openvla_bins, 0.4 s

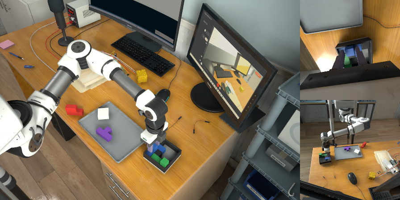R 15 187 998, -2 69 72, 65 -54 54, 34. Base. Camera 1661, 2 -69 -73

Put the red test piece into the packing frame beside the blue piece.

128 122 122 128 128 128 78 128 128 128
